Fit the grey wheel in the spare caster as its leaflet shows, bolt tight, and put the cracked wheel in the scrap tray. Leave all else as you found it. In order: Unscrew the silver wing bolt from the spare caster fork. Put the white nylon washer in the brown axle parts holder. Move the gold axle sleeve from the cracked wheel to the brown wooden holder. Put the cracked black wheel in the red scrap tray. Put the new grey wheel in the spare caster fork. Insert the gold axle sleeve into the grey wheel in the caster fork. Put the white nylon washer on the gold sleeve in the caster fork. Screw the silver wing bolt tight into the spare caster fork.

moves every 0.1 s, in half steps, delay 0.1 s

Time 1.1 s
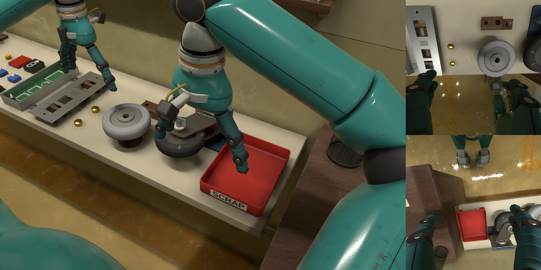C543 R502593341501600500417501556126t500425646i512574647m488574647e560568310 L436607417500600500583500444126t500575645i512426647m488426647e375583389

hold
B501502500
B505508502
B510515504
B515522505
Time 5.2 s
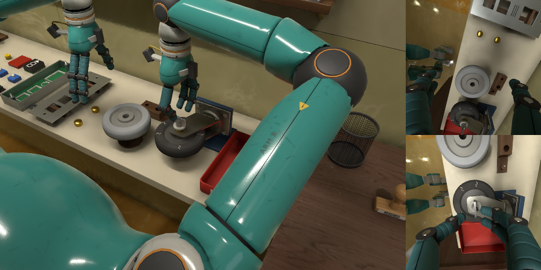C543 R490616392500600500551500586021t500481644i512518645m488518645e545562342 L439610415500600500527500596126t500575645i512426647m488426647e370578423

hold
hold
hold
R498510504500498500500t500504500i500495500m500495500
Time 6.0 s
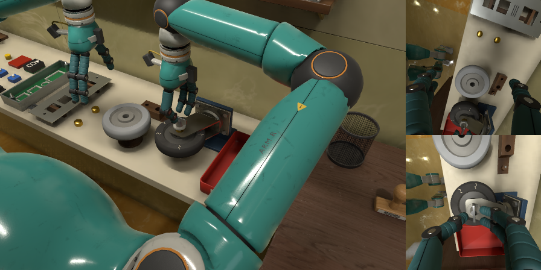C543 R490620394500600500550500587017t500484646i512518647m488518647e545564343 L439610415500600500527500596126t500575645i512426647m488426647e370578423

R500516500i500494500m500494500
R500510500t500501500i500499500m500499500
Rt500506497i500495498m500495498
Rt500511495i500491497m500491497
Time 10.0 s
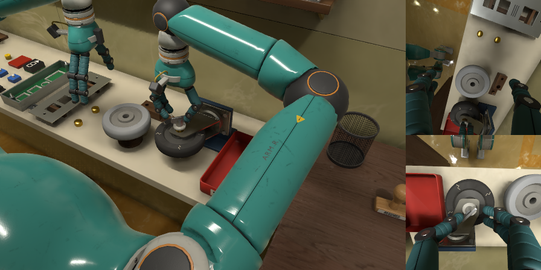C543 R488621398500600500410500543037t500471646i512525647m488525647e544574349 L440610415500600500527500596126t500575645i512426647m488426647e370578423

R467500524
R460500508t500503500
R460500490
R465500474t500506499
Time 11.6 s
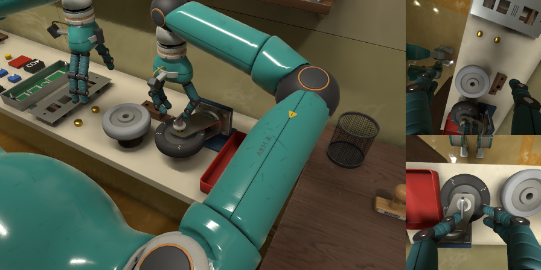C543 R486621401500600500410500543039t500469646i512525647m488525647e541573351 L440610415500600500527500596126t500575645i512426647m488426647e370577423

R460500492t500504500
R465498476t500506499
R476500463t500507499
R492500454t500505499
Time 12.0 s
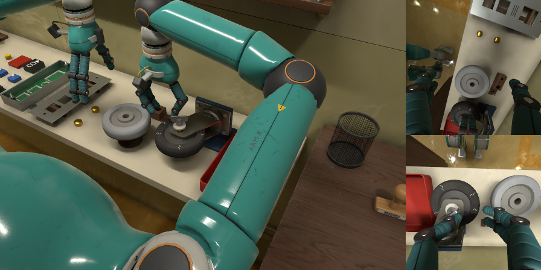C543 R479621397500600501409500542034t500474646i512525647m488525647e538573353 L439610415500600500527500596126t500575645i512426647m488426647e370577423

R514500459
R531500472
R539500488
R540500504t500496501
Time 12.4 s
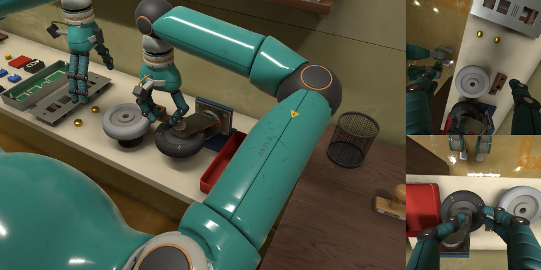C543 R484621391500600501409500542030t500478645i512525647m488525647e544573348 L439610415500600500527500596126t500575645i512426647m488426647e370577423

R535500520
R522500535t500495501
R506500540t500495501
R486500539t500497500e471492519
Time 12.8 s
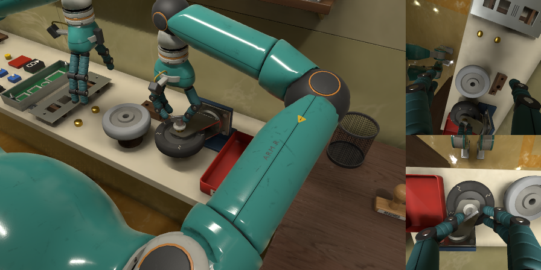C543 R489621397500600500410500543035t500472646i512525647m488525647e544574349 L440610415500600500527500596126t500575645i512426647m488426647e370577423

R471500529e467490520
R461498514
R460498498t500504499
R463500480t500506499
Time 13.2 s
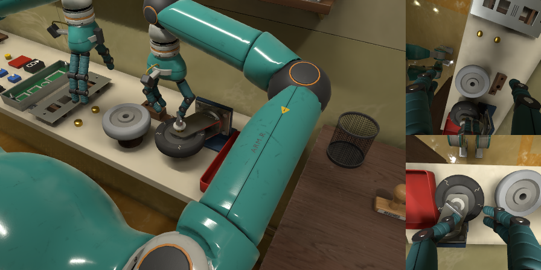C543 R482621401500600500410500543040t500468646i512525647m488525647e538573353 L440610415500600500527500596126t500575645i512426647m488426647e370577423

R474500467t500507499
R490500457t500506499
R508500462
R517500475
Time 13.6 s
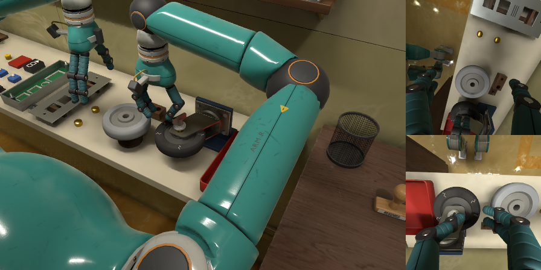C543 R479621394500600501409500542030t500478644i512525647m488525647e540572351 L439610415500600500527500596126t500575645i512426647m488426647e370577423

R517494489t500498501
R514480497t500496501
R518474501t500495501
R528478503
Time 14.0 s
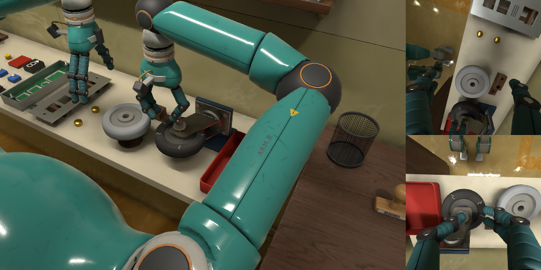C543 R483617392500600501410500543032t500476645i512525647m488525647e543571349 L439610415500600500527500596126t500575645i512426647m488426647e370577423

R534486506
R532492506
R522496505500476500500
R510498503500432498500e504510500
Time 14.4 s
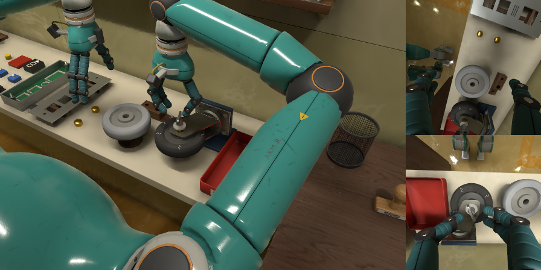C543 R489615393500600501407500536034t500474645i512525647m488525647e546572346 L439610415500600500527500596126t500575645i512426647m488426647e370577423

R502500500500426498500e500506502
R500500500500460500500
hold
hold
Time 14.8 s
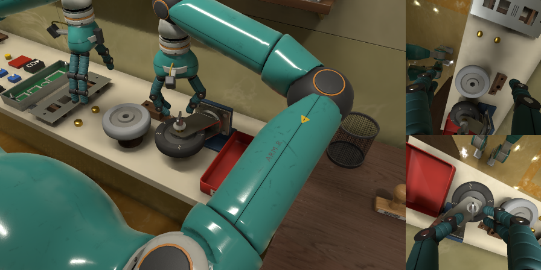C543 R490615393500600500400500503034t500474645i512525647m488525647e546573347 L439610415500600500527500596126t500575645i512426647m488426647e370577423

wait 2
R502516500500506498500t500501500i500498500m500498500
R502530500498512498500t500507499i500494499m500494499
R502530500498512500500t500502500i500498500m500498500
R502522500500508500500t500507498i500494498m500494498
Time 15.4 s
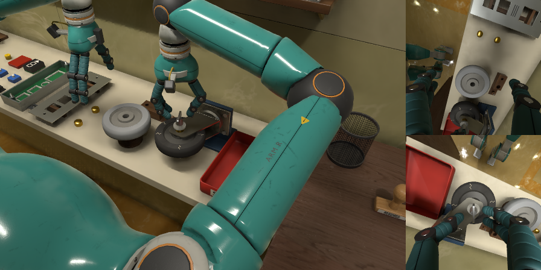C543 R490619393501600499400501509028t500477645i512522646m488522646e546575347 L439610415500600500527500596126t500575645i512426647m488426647e370578423

R502520500t500503500i500496500m500496500
R502518500t500503501
R500510500t500502501i500498501m500498501
R500502500500494500500t500503501i500497501m500497501
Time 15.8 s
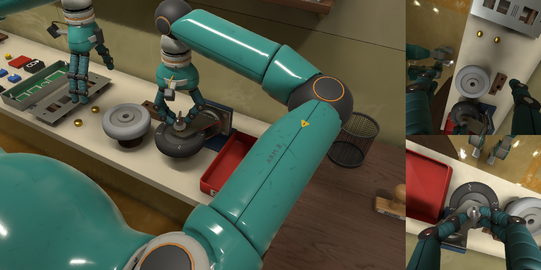C543 R490623393501600500401501511021t500480645i512518646m488518646e547577347 L439610415500600500527500596126t500575645i512426647m488426647e370578423

R500500500500460500500t500504500i500496500m500496500
R500500502500424500500t500504500i500495500m500495500
R500500502500406500500t500505500i500495500m500495500e500512504
R500500502500402500500t500505500i500499500m500495500
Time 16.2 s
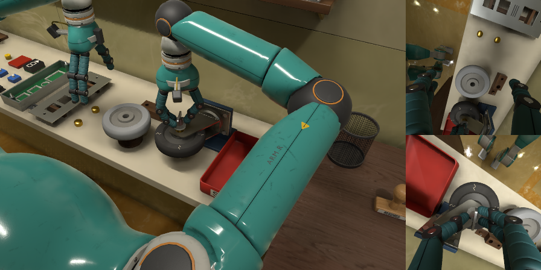C543 R490623393500600500403500474013t500485645i512515647m488514647e547579348 L439610415500600500527500596126t500575645i512426647m488426647e370577423

R500500502500402500500t500499500i500499499m500495500
R498500502500402500500t500499500m500495500e498502502
R498500502500402500500m500495500e498486498
R498500500502402498500m500495500
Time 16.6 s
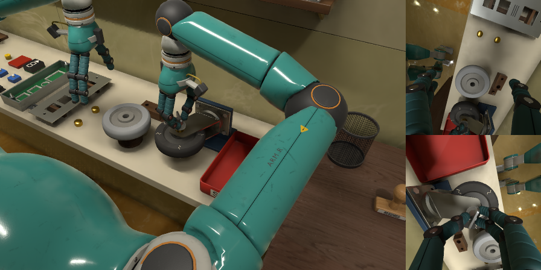C543 R490623394500600499445500416011t500484646i512517647m488509647e547579348 L439610415500600500527500596126t500575645i512426647m488426647e370578423

R498500500502402500500t500506498i500495498m500497498e500500500
R500502500500402500500t500512495i500489496m500494496
R500500500500404500500t500518492i500485495m500490495
R498500500500410498500i500485494
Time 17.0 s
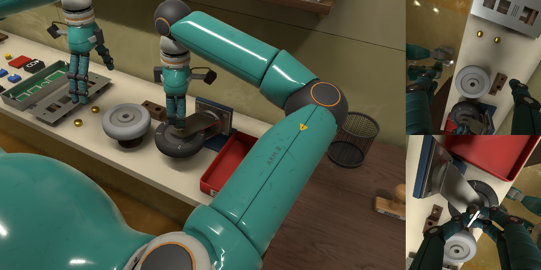C543 R489623394500600500515500401005t500487645i512514646m488504645e547581349 L439610415500600500527500596126t500575645i512426647m488426647e370578423

R500494500500442498500i500489496m500491496
R500488500500478500500t500515493i500489496
Rt500513495i500491497m500492497
Rt500510496i500493498m500494498
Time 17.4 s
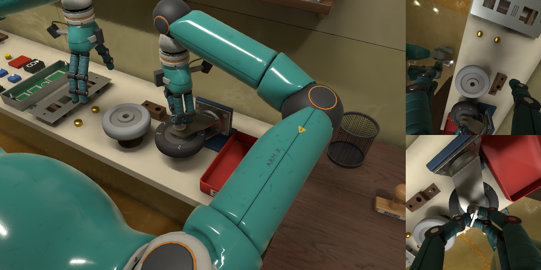C543 R489622394500600500548500412003t500488645i512513646m488504645e546582350 L439610415500600500527500596126t500575645i512426647m488426647e370577423

hold
Rm500493497
R500496500i500491497 Lt500496500i500504500m500504500
R500480500e498474494 Lt500488500i500512500m500512500
R500462500e495452490 Lt500488500i500512500m500512500
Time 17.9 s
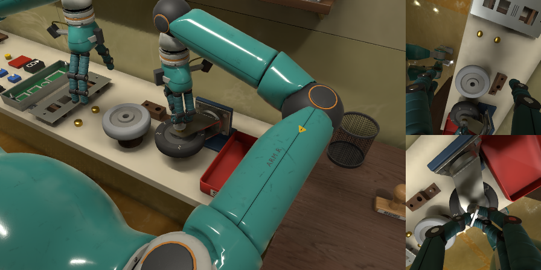C543 R489621394500600500547499412004t500488645i512513646m488505646e546579349 L439610415500600500527500596126t500573646i512429647m488429647e370578423

R500450500e495456490 Lt500490500i500511500m500511500
R498448498e490466495 Lt500493500i500511500m500511500
R500456500e490474497 Lt500494500i500511500m500511500
R502460498e494476494 Lt500495500i500511500m500511500
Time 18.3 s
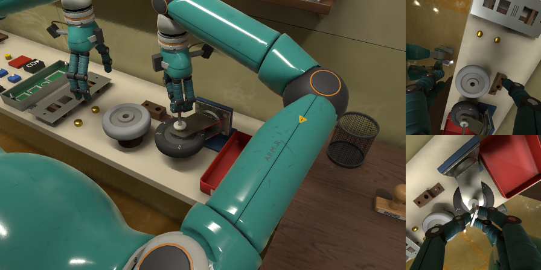C543 R489611394500600500547500412003t500488645i512513646m488505646e544571348 L439610415500600500527500596098t500559646i512444647m488444647e370577423

R513456489500506500500e503462480 Lt500494500i500511500m500511500
R529450475500512500500e518456463 L504500498t500493500i500511500m500511500
R554466455500520500500e543472446 L520504491t500492500i500511500m500511500
R573488438500526500500e564494431 L545508484t500491500i500512500m500512500e541492514
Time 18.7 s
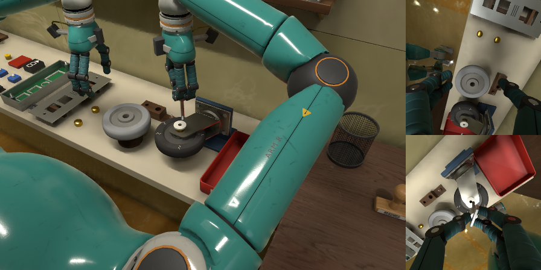C543 R494601390501600500542500409003t500488645i512513646m488505646e548564340 L440610415500600500527500596078t500552646i512457647m488457647e372578424

R584498432500530500500t500511495i500491497m500492496e570502421 L569512477498500500500t500491500i500512500m500512500e565482513
R584498430500530500500t500513494i500490496m500490495e566506415 L588516470t500491500i500510500m500510500
R582498432500530500500t500515493i500489496m500489495e559506411 L594518469498500502500t500491500i500506500m500506500
R582498432498530500500i500488496m500489495e553508407 L594518467496498502500t500489500i500504500m500504500
